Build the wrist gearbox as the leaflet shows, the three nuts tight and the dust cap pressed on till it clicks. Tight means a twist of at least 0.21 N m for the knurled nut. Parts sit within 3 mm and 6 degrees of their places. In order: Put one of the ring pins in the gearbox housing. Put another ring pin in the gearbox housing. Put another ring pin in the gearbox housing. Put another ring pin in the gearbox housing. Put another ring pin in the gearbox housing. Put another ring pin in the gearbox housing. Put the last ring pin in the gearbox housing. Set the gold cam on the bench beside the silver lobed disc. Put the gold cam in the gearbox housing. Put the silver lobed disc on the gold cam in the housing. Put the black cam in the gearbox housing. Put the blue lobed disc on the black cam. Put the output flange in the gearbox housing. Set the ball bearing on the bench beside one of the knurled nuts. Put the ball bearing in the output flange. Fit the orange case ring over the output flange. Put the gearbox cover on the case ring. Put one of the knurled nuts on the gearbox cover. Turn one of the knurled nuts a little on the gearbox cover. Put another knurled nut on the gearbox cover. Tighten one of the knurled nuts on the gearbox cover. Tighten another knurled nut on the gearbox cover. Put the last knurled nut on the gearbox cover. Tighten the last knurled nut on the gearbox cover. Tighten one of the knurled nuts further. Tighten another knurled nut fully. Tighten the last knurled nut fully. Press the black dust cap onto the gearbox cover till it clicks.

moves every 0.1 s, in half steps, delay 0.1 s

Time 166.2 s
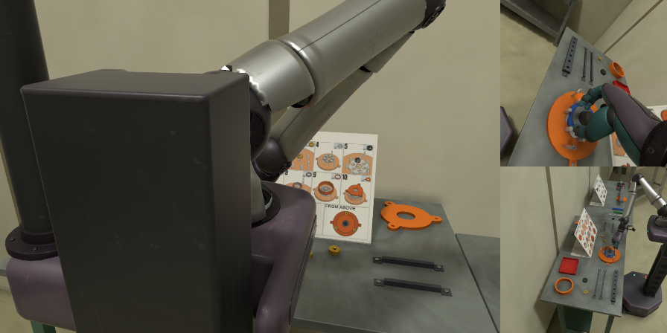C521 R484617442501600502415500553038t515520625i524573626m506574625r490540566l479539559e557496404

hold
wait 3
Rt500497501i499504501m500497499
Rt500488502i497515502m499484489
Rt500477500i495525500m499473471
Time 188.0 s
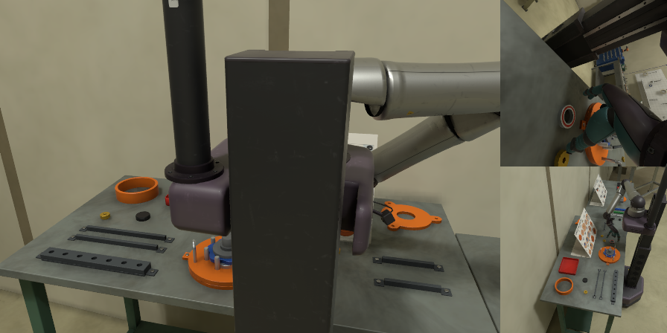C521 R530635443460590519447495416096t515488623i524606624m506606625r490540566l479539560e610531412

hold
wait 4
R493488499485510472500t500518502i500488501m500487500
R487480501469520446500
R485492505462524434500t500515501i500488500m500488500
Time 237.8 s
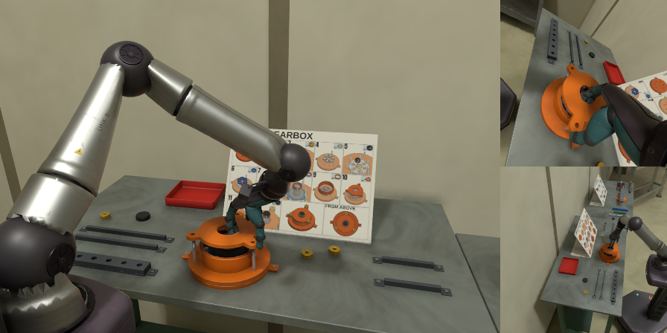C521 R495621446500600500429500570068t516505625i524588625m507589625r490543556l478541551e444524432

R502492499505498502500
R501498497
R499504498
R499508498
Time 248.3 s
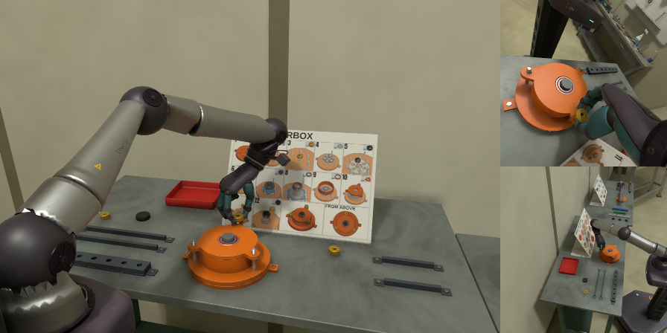C521 R490625478500600500405500470021t514528624i524564625m506564625r490543556l478542551e445544445

R499500498503644501500
R499500498503646501500
R499500498502646499500
R499500498500646500500
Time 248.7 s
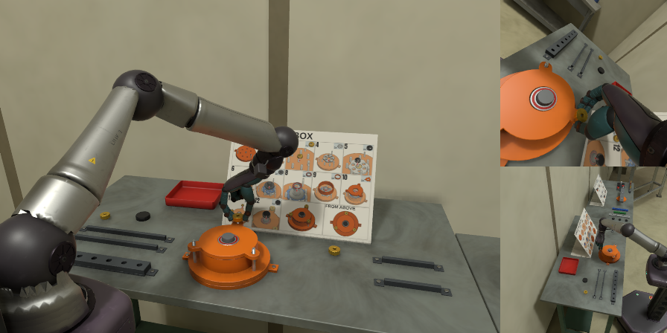C521 R490625478500600500408500539021t514528624i524564625m506564625r490543556l478542551e443536442

R499500498500646500500
R499500498500646500500
R498500496502642499500t502515496i499493498m500494498
R498500496502624499500t501505499i500498499m500498499
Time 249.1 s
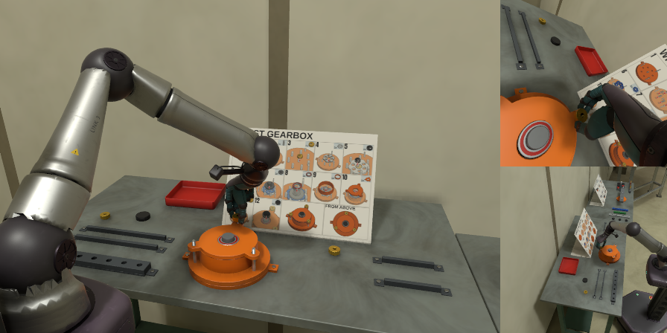C521 R490625478499600500468500595021t514527624i524564625m506563625r490543556l478542551e430526438

R498500496501594497500t500499500i500501500m500501500
R498500496499536498500t500497500i500503500m500503500
R499500498499480498500t501496500i500504500m500503500
R501500497499424498500
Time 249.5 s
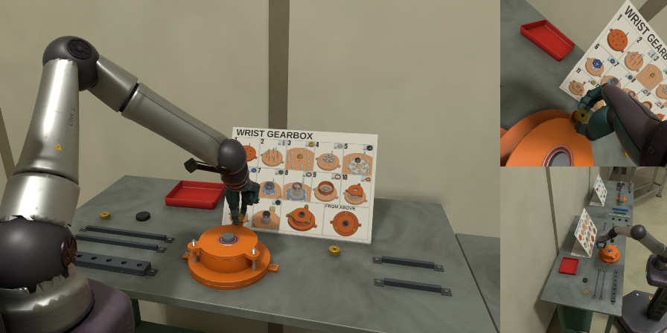C521 R489625478500600500524500597025t514525624i524566625m506566625r490543556l478542551e418521435

R502498499500386500500t500499500e588532519
R501498497500364500500m500502500r500499502l500499501
R502498495501356502500t500501500r500498506l501498505
R502498495501354502500
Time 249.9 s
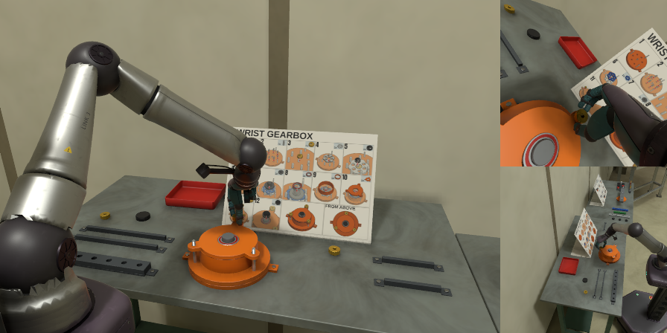C521 R489625479501600500472501596030t514523624i524569625m506568625r490543556l478541551e429525437

R502498495501352502500i500501500l500500503
R500498496501352502500r500500502l500500502
R500500496499352503500r500499503
R500500496498352501500r500499503l501499503
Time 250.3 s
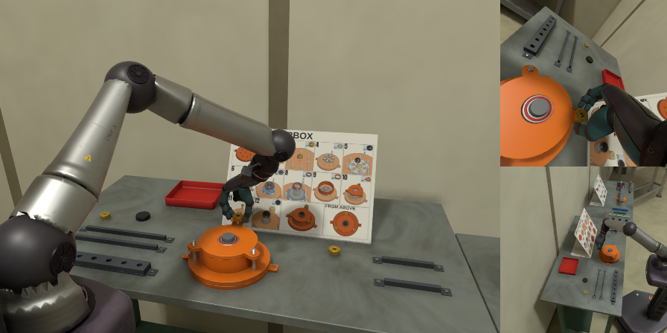C521 R490625478501600500410500544031t514524624i524570625m506569625r490541562l478540556e442535441

R501500497498356501500t500505500i500496500m500495500r500499503l500499503
R501498497498376501500
R499498498498406501500t500505500m500495500l500500501
R497498499498462501500t500499500i500496500m501500500
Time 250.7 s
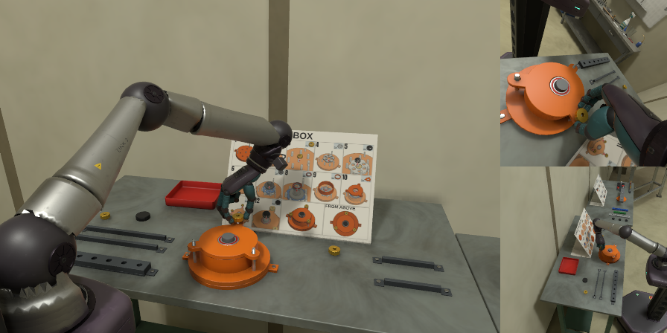C521 R490625478500600500406501466025t515526625i524567625m506566625r490540565l478539559e445545445

R499498498500518500500
R499498498500574500500i499496501m500501500
R501498497500612500500t500507499i499500500m500497499
R500498500500634500500t501512497i499497498m499495498r500500498l500501498
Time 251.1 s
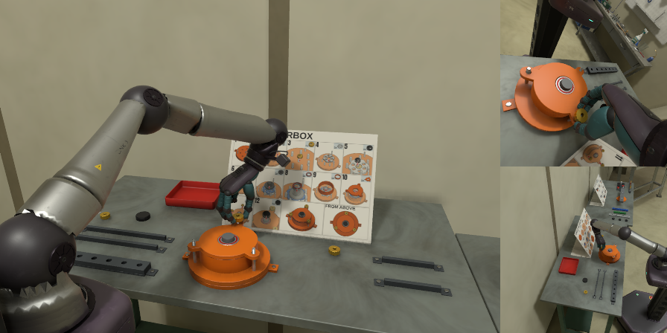C521 R490625478500600500407500463025t515525625i524564626m507566625r490540566l479539559e445545446

R501498497501644502500m500495498r500500497l501500497
R499498498503646501500t502512497i499495498m500494498l501501497
R499496498503646501500t503513497i499494498m500494498r500500497l501501498
R499496498500646500500t503515496i499493498m500493497r500500497l501500498
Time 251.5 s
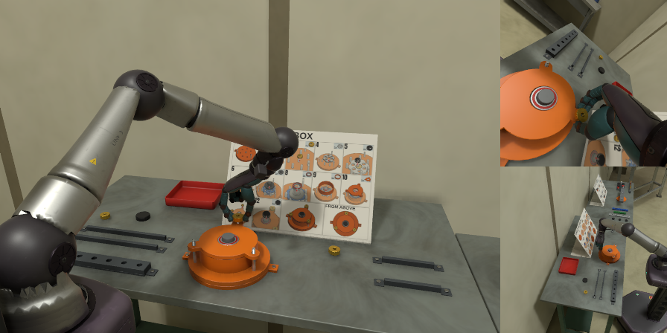C521 R490625478500600500408500539022t514528624i524565625m506565625r490540563l479539557e443536441

R499498498500646500500t503517495i499492498m499492497l500500498
R499498498500648500500t503519495i498491498m499491497r500500497l500500498
R498496496502644499500t502515496i499493498m500493498e389456478
R498496496501624497500t501505499i500498499m501498499r500500501l501500500
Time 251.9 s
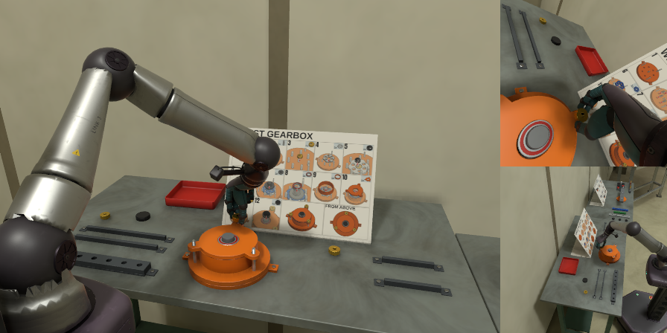C521 R490625478499600499467500595021t514528624i524564625m506564624r490540560l479540554e431526437

R498496496501596497500t500499500i500502500m501502500l500500501
R498496496501560497500t501497500i500504500m500504500
Rl500500501
hold
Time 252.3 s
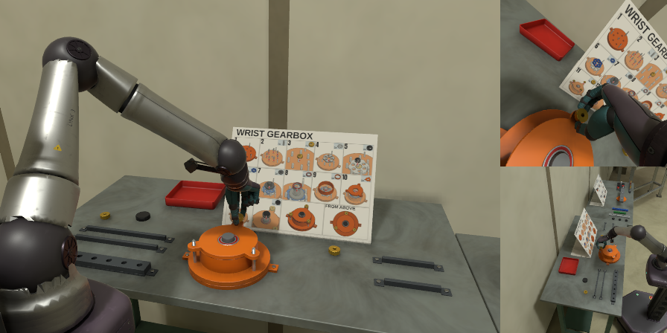C521 R490625478500600500527500596026t514526624i524566625m507567625r490540561l479540555e417521435

Rt500499500
Ri500501500m500501500r500500502l500500502
Rr500500503l500499503
Ri499501500m500501500r500501503
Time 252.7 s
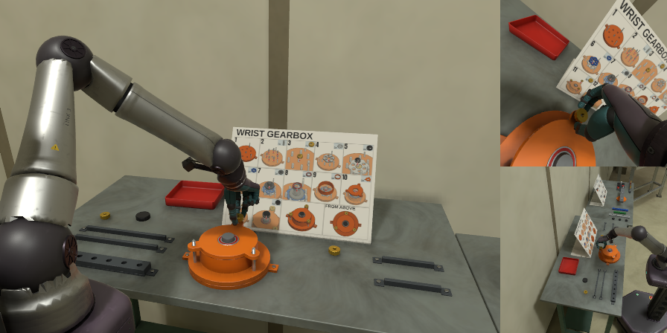C521 R490625478500600500532500595029t514524624i524568625m506568625r490540561l479540555e415521434

R501500497t501500500m500501500r500500502l500499502
Rr500500502l500500502
R501502497i500501500
hold
hold
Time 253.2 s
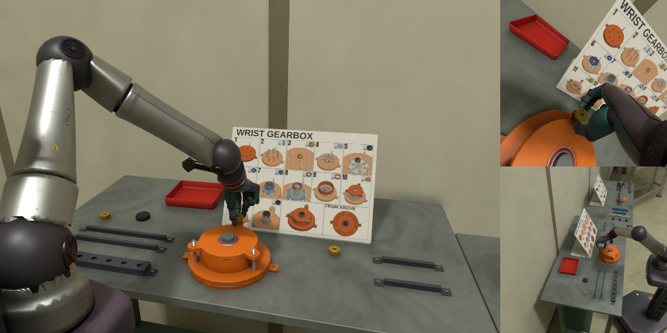C521 R490625478500600500532500595030t515524624i523569625m506570625r491540566l478539559e415521434

hold
R501498497t500498500i500502500m500502500
R499494498
R494478501500498500500t500498500
R479464507500494500500t500498500i500502500m500502500
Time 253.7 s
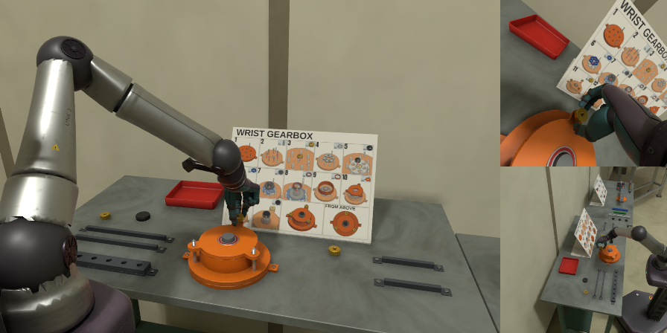C521 R490625478500600500531500595034t515523624i524571625m507571625r490540566l478539560e415521434

R446468520500482500500
R408484535500466500500
R382500545498454501500
R369508551500444500500e462494489
